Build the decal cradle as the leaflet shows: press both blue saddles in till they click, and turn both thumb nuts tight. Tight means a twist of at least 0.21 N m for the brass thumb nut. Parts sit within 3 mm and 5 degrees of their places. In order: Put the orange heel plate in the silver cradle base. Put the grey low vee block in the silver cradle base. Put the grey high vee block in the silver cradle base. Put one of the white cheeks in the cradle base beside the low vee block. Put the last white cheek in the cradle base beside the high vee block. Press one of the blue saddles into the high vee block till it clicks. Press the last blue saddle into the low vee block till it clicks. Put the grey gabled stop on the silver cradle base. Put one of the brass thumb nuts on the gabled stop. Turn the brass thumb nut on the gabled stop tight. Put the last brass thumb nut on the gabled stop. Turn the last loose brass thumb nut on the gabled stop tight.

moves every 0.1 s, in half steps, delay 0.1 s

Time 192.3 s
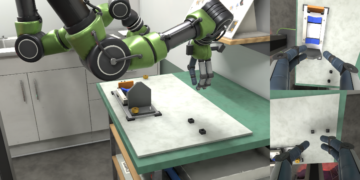C521 R546581463500600500530500405027t500477645i512521646m488522646e476541408 L498575505496599512594500533040t500529645i512472647m488472646e402552494

L520526641495458496500
L520528643497460497500
L516532646497462497500
L515534650497466495500
L516536652497468495500
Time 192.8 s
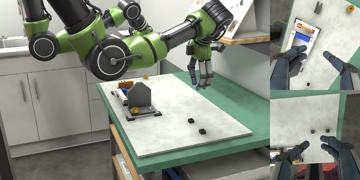C521 R546581463500600500530500405027t500477645i512521646m488522646e476541408 L502582540495600505579501561040t500529645i512472647m488472646e413552497

L516534652497468495500
L519534651497470495500
L517536650498474493500
L516540646498476493500
L511550631498478493500
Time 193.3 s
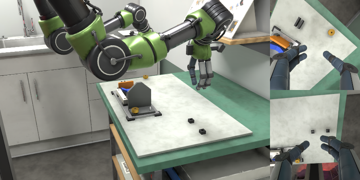C521 R546581463500600500530500405027t500477645i512521646m488522646e475541408 L506590572498600501564501577040t500529645i512472647m488472646e426549509

L509558610499480496500
L505560569501486496500
L502554532
L500538506503496499500
hold
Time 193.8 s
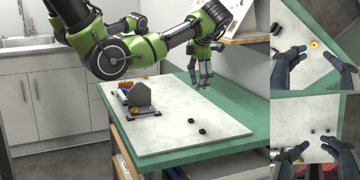C521 R546581464500600500530500405027t500477645i512521646m488522646e475541408 L508602587500600500556500583040t500529645i512472647m488472646e431546517

hold
hold
hold
hold
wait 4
L497512497
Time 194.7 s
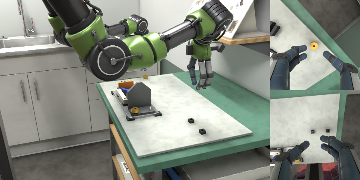C521 R546581463500600500530500405027t500477645i512521646m488522646e475541408 L508603587500600500556500583040t500529645i512472647m488472646e431546516

L494530498
L495546496
L495550496
L497544495
L499536496
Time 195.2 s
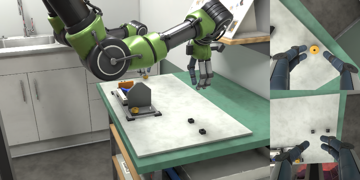C521 R546581464500600500530500405027t500477645i512521646m488522646e475541408 L507611587500600500556500583040t500529645i512472647m488472646e431546516

hold
hold
L499500497
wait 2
L499500497
L499502497
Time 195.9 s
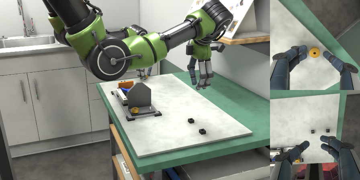C521 R546581464500600500530500405027t500477645i512521646m488522646e475541408 L508614586500600500556500583040t500529645i512472647m488472646e432545517

hold
hold
hold
Lt500496500i500505499m500504500
Li500506499
Lt500495500i500506500m500504500
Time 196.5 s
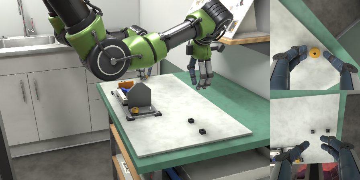C521 R546581464500600500530500405027t500477645i512521646m488522646e475541408 L508615586500600500556500583035t500527645i512475646m488475646e432545517

Lt500496500i500504500m500504500
Lt500496500i500504500m500504500
Lt500496500i500505500m500504500
Lt500496500i500505500m500504500
Lt500496500i500505500m500504500
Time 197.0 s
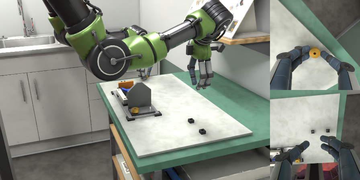C521 R546581464500600500530500405027t500477645i512521646m488522646e475541408 L508615586500600500556500583023t500521645i512481647m488480646e432545517

Lt500501500i500501500m500504500
Lt500501500i500499500m500504500
Lm500504500
Lm500501500
L500498500t500494498i500505499m500503499
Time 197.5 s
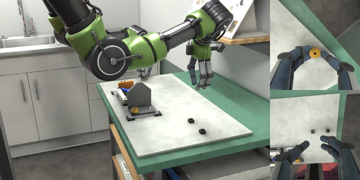C521 R546581463500600500530500405027t500477645i512521646m488522646e475541408 L508615586500600500556500583022t500522646i512481647m488484647e432545517

Lt500490497i500508498m500505498
L501496496t500493498i500506498m500504498
L500480481t500493498i500506498m500506498
L500462460498504499500t500492497i500508497m500507497
L499446424498508499500t500491497
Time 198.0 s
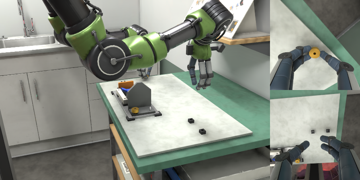C521 R546582464500600500530500405027t500477645i512521646m488522646e475541408 L508613584500600500556500583019t500520645i512482646m488484646e431546515

L499434392498514499500m500508497
L498432367499516502500t500490497i500509498
L500430355499518502500t500489496i500510497m500509497
L499430351497516501500t500487495i500511496m500510496
L500430349497518501500i500512496m500511496
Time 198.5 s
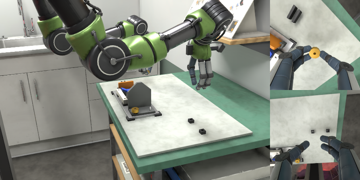C521 R546581463500600500530500405027t500477645i512521646m488522646e475541408 L508600560500600500564500577018t500519645i512483647m488484646e423550505

L499430351497518501500
L501430353497518501500
L500430355497516503500
L500432355497516503500
L499430353497518503500
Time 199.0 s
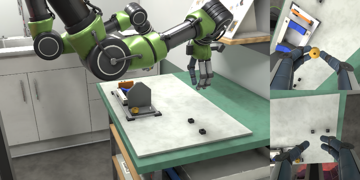C521 R546581463500600500530500405027t500477645i512521646m488522646e476541408 L508584526498600499574502567018t500519644i512483647m488485646e415552496

L498430355497518501500
L496438356496518501500
L496452360497516501500
L500482370497516503500
L501514385497514503500
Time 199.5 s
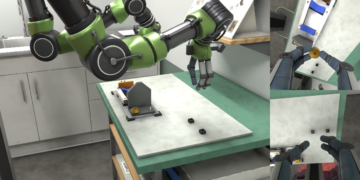C521 R546581463500600500530500405027t500477645i512521646m488522646e476541408 L508573498498600499581503558018t500519644i512483647m488484646e416552494

L504550409497510501500
L502574434497506501500
L500586460498504499500
L498586479
L499586491
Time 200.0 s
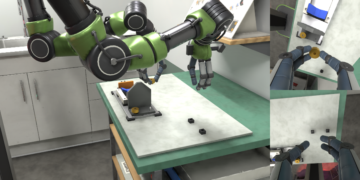C521 R546581463500600500530500405027t500477645i512521646m488522646e476541408 L509585482496600498585504553018t500519644i512483647m488484646e415552492

L501584498
L501576498
L501564498
L498542499
hold
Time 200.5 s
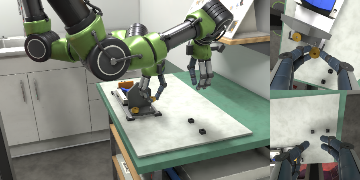C521 R546581463500600500530500405027t500477645i512521646m488522646e476541408 L509602481496600498585504553018t500519644i512483647m488484646e412552492

Lt500490497i500510496m500509497
Lt500492498i500509497m500508498
L498498499
Li500508497
L497500503m500507497
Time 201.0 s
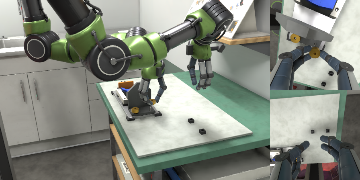C521 R546581463500600500530500405027t500477645i512521646m488522646e476541408 L509604481497600498585504552019t500520645i512483646m488485646e412552492

L493506510
L489510513
L491512510
L494510504
hold
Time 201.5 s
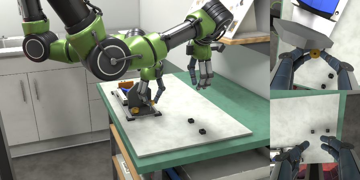C521 R546581463500600500530500405027t500477645i512521646m488522646e476541408 L508606483497600497585504552019t500520645i512483646m488485646e410552493

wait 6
L497500501
hold
hold
L498498499
hold
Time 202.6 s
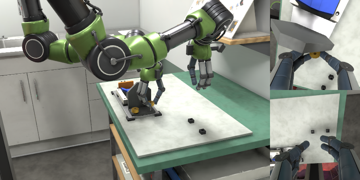C521 R546581463500600500530500405027t500477645i512521646m488522646e476541408 L508606484497600497585504552019t500520645i512483646m488485646e410552493

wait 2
L496500499
L497502497
L496506499
L498508499
L498512499
L498512499
L498512499
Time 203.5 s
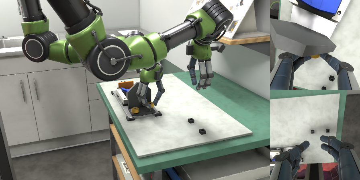C521 R546581463500600500530500405027t500477645i512521646m488522646e476541408 L508608483497600498585504552019t500520645i512483646m488485646e410552493

L498510499
hold
hold
L498500499
hold
